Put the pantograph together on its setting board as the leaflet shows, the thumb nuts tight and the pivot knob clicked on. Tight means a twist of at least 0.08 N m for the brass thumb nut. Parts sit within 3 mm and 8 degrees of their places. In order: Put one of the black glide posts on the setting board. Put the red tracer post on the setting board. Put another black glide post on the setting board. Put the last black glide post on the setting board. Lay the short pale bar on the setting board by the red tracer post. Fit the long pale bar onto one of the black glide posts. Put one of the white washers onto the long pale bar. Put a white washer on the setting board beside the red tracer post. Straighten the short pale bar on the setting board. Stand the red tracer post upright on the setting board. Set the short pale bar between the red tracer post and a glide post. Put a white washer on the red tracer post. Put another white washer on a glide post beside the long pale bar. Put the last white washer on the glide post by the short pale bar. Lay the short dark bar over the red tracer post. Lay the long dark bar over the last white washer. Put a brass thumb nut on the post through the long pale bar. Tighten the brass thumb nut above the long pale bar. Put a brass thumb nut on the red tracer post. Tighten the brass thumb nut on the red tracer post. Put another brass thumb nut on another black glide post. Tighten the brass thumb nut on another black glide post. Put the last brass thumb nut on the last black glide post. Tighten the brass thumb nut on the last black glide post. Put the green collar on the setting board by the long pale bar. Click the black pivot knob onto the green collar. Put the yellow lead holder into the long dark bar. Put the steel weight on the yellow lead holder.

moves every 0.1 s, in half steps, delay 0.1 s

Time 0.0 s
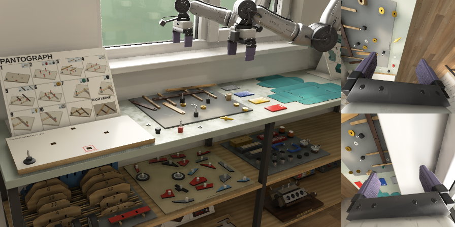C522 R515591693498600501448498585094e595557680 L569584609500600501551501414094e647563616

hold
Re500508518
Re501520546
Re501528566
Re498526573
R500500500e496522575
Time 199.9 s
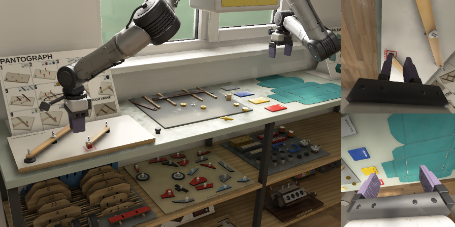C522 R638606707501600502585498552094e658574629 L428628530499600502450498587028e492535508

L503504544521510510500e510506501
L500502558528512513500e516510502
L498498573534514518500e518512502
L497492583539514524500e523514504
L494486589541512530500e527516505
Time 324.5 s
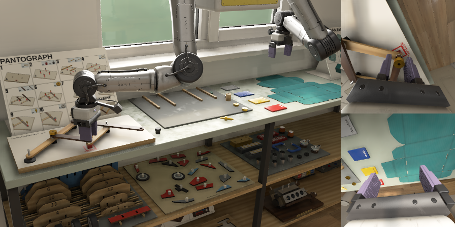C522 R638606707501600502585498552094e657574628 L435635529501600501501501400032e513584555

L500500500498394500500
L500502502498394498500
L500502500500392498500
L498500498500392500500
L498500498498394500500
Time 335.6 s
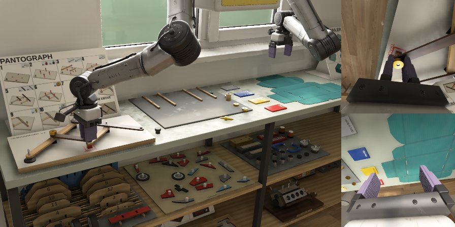C522 R638606707501600502585498552094e657574628 L437635529500600499436501577023e508552517

hold
L500500500500502500515
L500500500500502500511
hold
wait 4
L500492500e506504503
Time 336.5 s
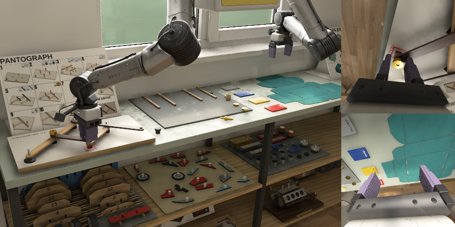C522 R638606707501600502585498552094e657574628 L437635529500600499437501578034e508552517

L500484500e511506505
L500482500e513508507
L500482500e513508507
L505484506e515508506
L511486511e521512510
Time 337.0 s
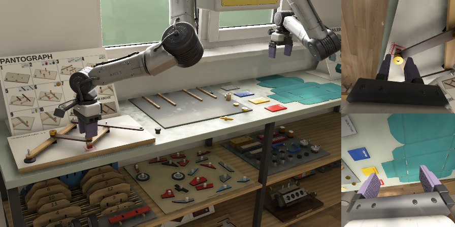C522 R638606706501600502585498552094e657574628 L437631529500600499437501578034e511554518

L529486523e540518518
L548484535500500500503e554512516
L572486554e568502517
L590490569e588510531
L599496578e600522553
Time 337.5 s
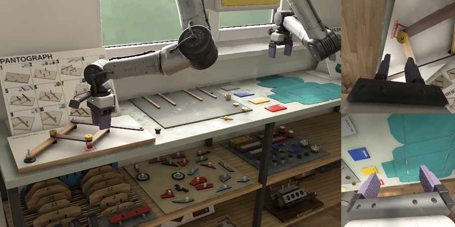C522 R637606706501600502585498552094e657574628 L451627540500600499437501578037e527557523

L604504583e601518557
L602502583e592504552
L595500582e586496549
L595498580e577482540
L599500580e562462511
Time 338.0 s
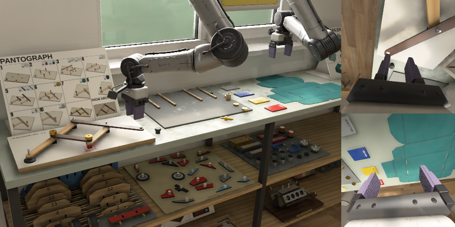C522 R638606707501600502585498552094e657574628 L477627562500600499437501578037e551557537

L601500576e548454495
L598500572e530454483
L597500576e516458476
L599500580e512466485
L601498581e507478489
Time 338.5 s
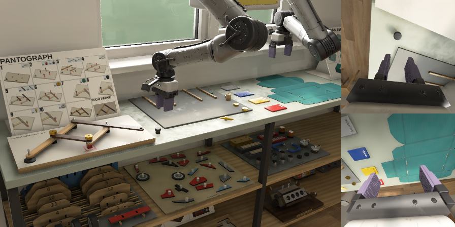C522 R638606706501600502585498552094e658574628 L503627582500600499437501578037e560546534

L603500581e495490489
L601500579e480504486
L601500579e473518491
L603500581e470532501
L608498583e469546513
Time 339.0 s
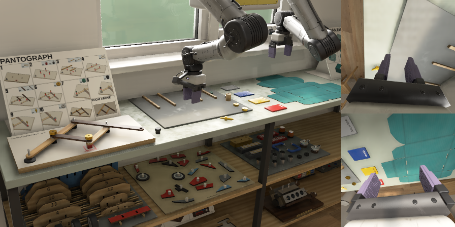C522 R638606706501600502585498552094e657574628 L530626603500600499437500577037e556548532

L608498585e475556529
L606498583e483560544
L603502579e488560554
L600508572e490558559
L589516563e483560562
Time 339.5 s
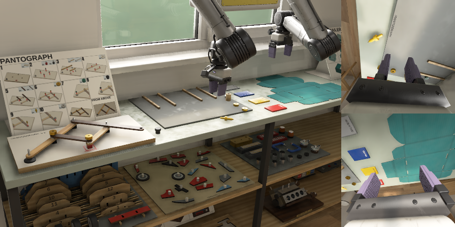C522 R638606707501600502585498552094e658574628 L558626624500600500437500577037e552563544

L552512539e482540542
L518508514e490518517
L500504498e496504502
hold
hold
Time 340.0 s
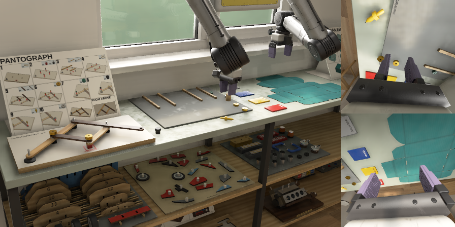C522 R638606706501600502585498552094e657574628 L564628629500600499437501578037e550568549

hold
L500500500e468520503
Le435542509
Le417552517
Le416548523
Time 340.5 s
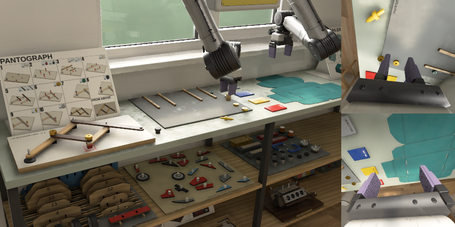C522 R638606707501600502585498552094e657574628 L564628629500600499437500578037e540575551

Le417544529
Le419542535
Le422538541
Le434530539
hold
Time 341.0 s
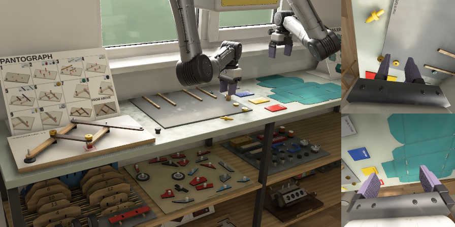C522 R638606707501600502585498552094e657574628 L564628629500600500437500578037e519585560

hold
hold
L500500500
hold
L502502504
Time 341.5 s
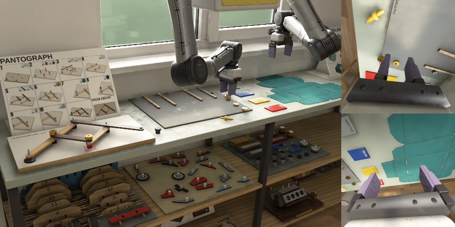C522 R638606707501600502585498552094e657574628 L564628629500600499437501578037e518585561

L509508509
L520514518
L531522529
L542528536500498500500
L549528539
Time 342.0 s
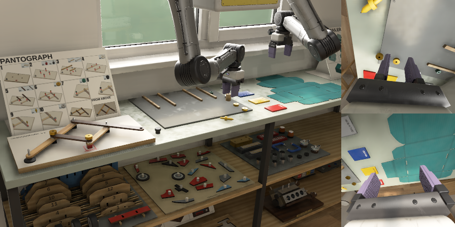C522 R638606707501600502585498552094e657574628 L570633635500600499436501577037e524587567

L542524536
L529518525
L515512512
hold
hold
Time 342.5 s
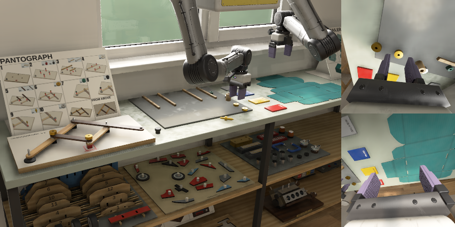C522 R638606707501600502585498552094e657574628 L577637640500600499436501577037e529587573

hold
L498506500
L498514500
L496524500
L496532500
L498534500
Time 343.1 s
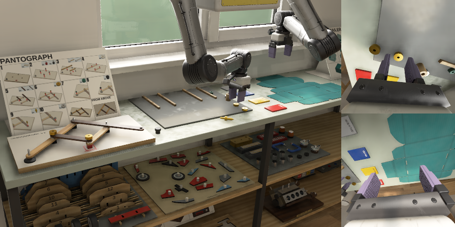C522 R638606707501600502585498552094e657574628 L577641640500600499436501577037e528587574

L500532500
L500522500
L500514500
hold
hold
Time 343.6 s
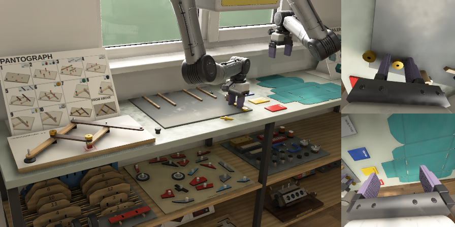C522 R638606707501600502585498552094e657574628 L577647640500600499436501577037e528588575

hold
L500500500500500500463
hold
hold
hold
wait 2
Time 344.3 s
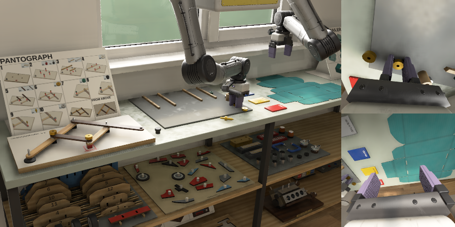C522 R638606707501600502585498552094e657574628 L577647640500600499436501577023e528588575

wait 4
L496492498
L490482497500498500500
L475466489500492500500
L458450480500488500500
L432440471500484500500
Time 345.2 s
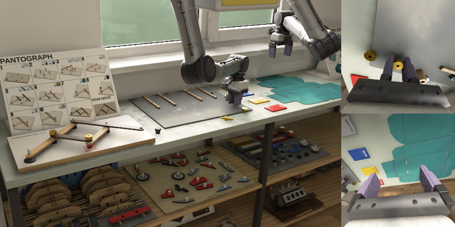C522 R638606707501600502585498552094e657574628 L573641639501600499433501575023e525587570

L414438467500480502500
L399448461500476502500
L393464455498474500500
L386480450498472500500
L384488448500470502500
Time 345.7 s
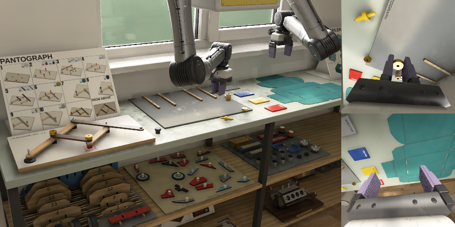C522 R638606707501600502585498552094e657574628 L549628629501600499420501560023e512583553

L383492446500470502500
L385496444500470502500e422456432
L381502445500470502500e419450436
L376506447500470500500e421446440
L376504449500470500500e426442446
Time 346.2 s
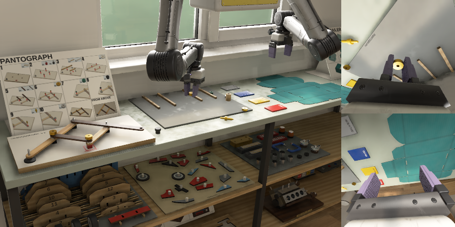C522 R638606707501600502585498552094e657574628 L518627615500600500407500536023e492571535

L380502451500472500500e428436449
L383502446500472502500
L383502442500470502500
L383500442500470500500
L383498444500470500500
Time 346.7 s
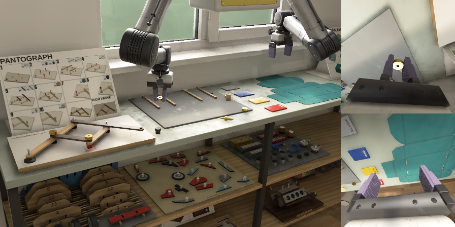C522 R638606706501600502585498552094e657574628 L487628601501600500400501510023e474552523

L383500444498472500500
L385504442498472502500e463434478
L385504442500470502500e470440483
L385502442500470500500e472446487
L378498447500470500500
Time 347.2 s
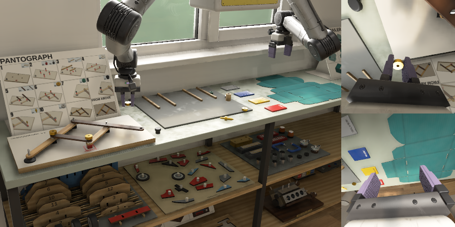C522 R638606707501600502585498552094e657574628 L456629586501600500402501483023e463535518

L374494449500470502500e487474495
L376496449500472502500e523514493
L385502446498472500500e546548497
L404510452498474500500e529548507
L421514462500480500500e502528514
